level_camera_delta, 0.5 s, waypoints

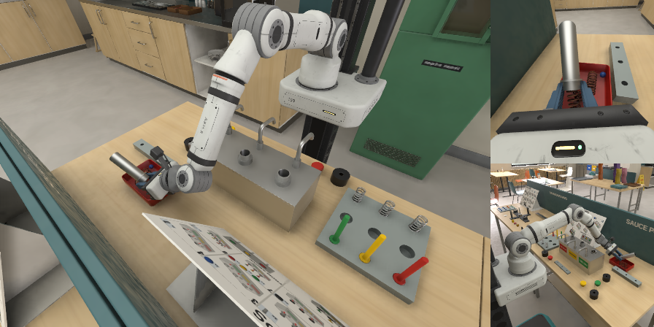R -316 505 446, -82 44 36, 41 0 91, 31. Base. Camera 556, -1 70 72, 100 2 0

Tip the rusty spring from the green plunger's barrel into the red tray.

R486485499499500498469 B500500500
